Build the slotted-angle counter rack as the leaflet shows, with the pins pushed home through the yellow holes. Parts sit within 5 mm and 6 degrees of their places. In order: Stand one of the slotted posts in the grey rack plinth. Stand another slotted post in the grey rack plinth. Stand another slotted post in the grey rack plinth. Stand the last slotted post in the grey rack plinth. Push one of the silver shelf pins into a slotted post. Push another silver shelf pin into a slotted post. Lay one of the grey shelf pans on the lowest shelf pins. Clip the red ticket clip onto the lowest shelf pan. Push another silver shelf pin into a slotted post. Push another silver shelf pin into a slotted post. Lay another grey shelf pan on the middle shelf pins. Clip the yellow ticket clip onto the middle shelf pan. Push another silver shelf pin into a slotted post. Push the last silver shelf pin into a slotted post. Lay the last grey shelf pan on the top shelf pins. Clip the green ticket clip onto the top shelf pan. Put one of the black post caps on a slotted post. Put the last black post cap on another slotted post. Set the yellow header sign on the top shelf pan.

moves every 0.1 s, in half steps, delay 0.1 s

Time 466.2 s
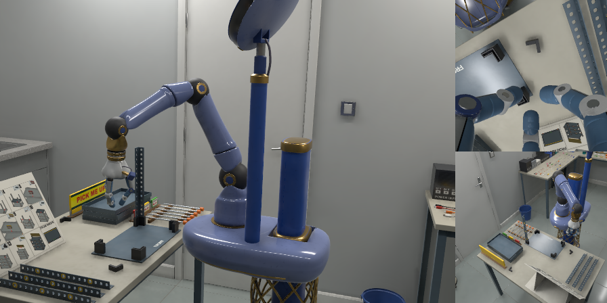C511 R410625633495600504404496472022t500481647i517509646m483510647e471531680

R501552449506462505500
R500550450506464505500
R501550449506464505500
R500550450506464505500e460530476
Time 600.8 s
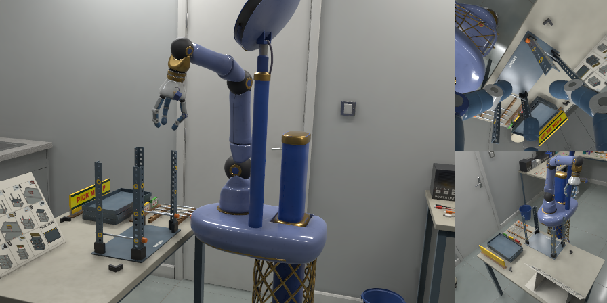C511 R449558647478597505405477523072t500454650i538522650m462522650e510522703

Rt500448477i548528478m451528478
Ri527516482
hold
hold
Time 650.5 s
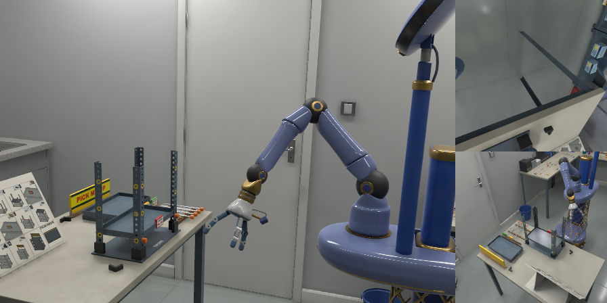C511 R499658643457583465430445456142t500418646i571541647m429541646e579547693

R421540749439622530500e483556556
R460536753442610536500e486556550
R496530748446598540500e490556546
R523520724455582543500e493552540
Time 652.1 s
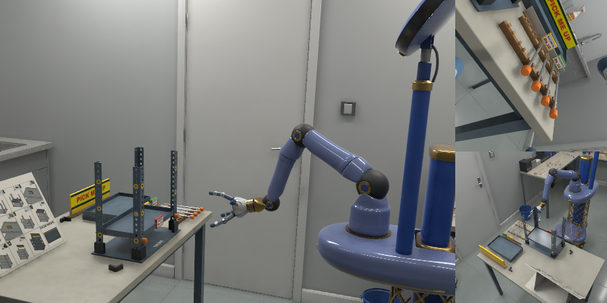C511 R488666752407525528513453587142t500420646i569540647m431540647e575574717

R483506506t500511500i491495500m510494500
R480506506t500508500i491495499m510494500
R480508506t500505500i491495499m510494500
R480508506t500504500i491495500m510494500
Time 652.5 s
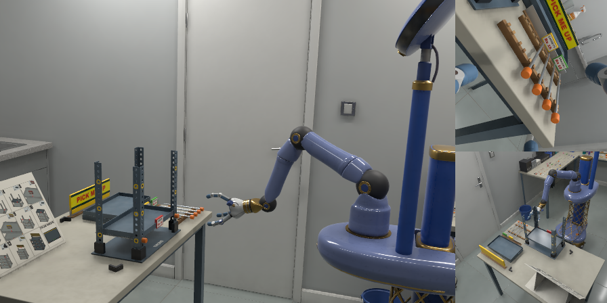C511 R484667753407525528513453587119t500433647i559534647m442533647e574576717

R480506506t500505500i489494500m510494500
R480508506t500507500i489494500m510494500
R479508505t500508500i490494500m510494500
R479506505t500509500i490494500m510494500
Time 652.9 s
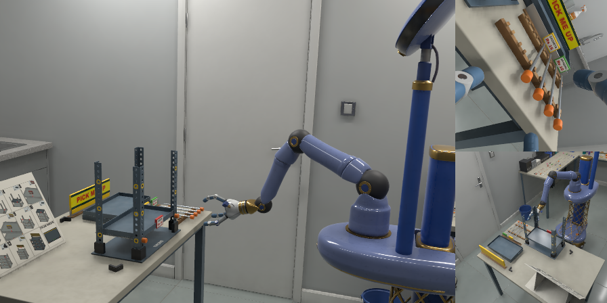C511 R479669754407525528513453587092t500441647i545526646m456525647e572581717

R482508505t500509500i490494500m510494500
R480508506t500508500i490494500m511494500
R480506506t500508500i490494500m511494500
R480508506t500511500i490494500m511494500
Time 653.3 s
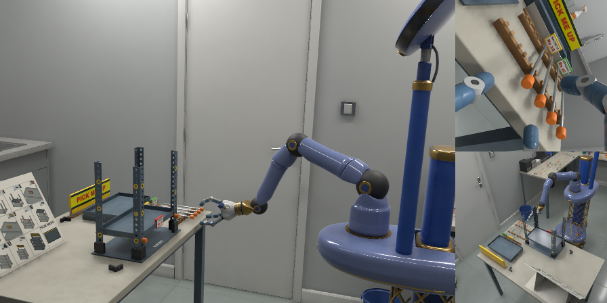C511 R475671755407525528513453587071t500450647i535520647m466520647e570583717

R483508506t500512500i490494500m511494500
R486506506t500512500i489494500m511494500
R490504505t500512500i490495500m505497500
Rt500512500i495497500m505497500
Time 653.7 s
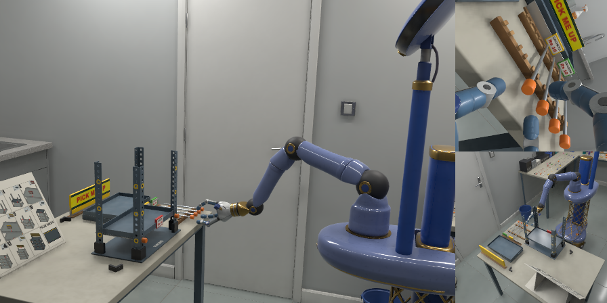C511 R471673757407525528513453587040t500465647i522513647m480512647e569587717

R497498500t500512500i496498500m502499500
Rt500503499i495497498m506497498
R500500500t500512495i482490491m517490491
Rt500504500i500499500m499500500
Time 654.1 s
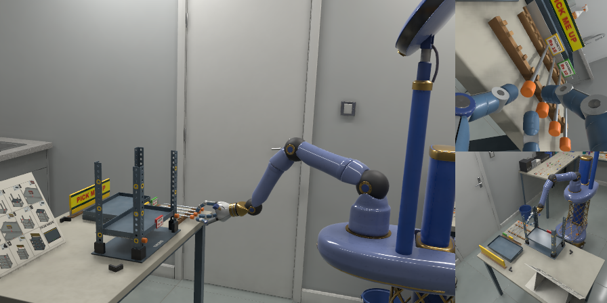C511 R470673757407525528513453587026t500476647i517510647m483510647e569587717

R496502502t500508498i493496497m507496497
R492504503t500496502i509505504m491505504
R485506505t500498502
R480506506i507504503
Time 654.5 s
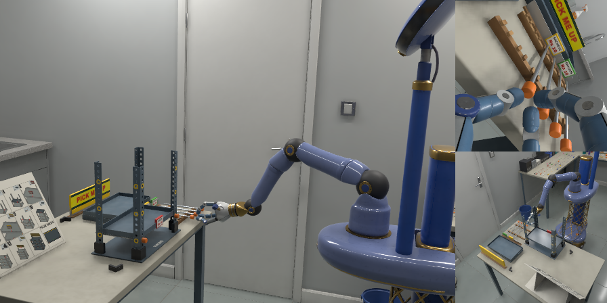C511 R469673757407525528513453587011t500483645i510506644m490506644e568588717

R480508506t500500501
R480508506
R482506505
R486502503
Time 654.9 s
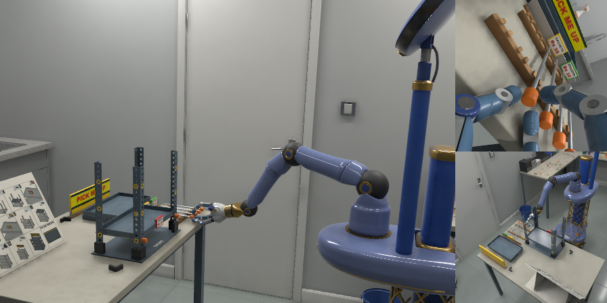C511 R464675759407525528513453587023t500480647i517510646m483510646e567594717

R494502503
hold
hold
R500500500
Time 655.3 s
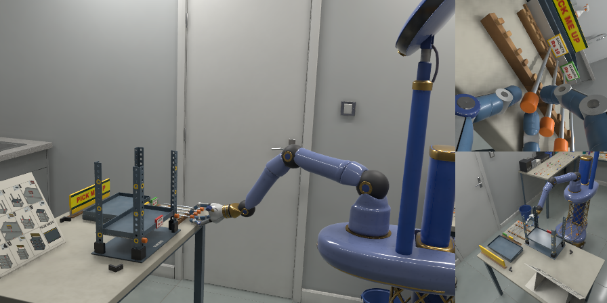C511 R463675759407525528513453587023t500480647i517510647m483510646e567594717

Rt500503500i498499500m501499500
Rt500505500i496498500m503498500
Rt500505500
Rt500505500i496498500m503498500
Rt500501500i496497500m499500500
Ri496497500
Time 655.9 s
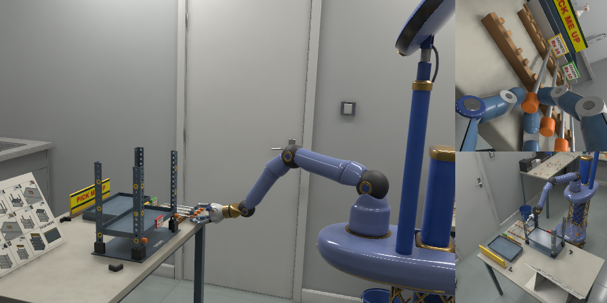C511 R463676759407525528513453587016t500485647i513508647m485509647e566595717

Rt500507497i493496497m507495497
Rt500517491i483490488m520488488
Rt500524486i475486480m529483480
R501498499i475486480
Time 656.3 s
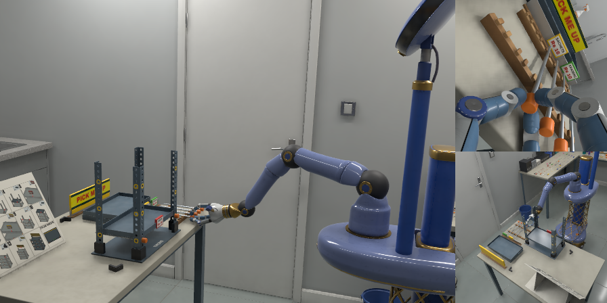C511 R463675759407525528513453587012t500487646i510506646m486509646e567595717

R504488498502500504500i476486481
R508474497503500511500i476487482
R521454492505500515500
R536440485505500515500
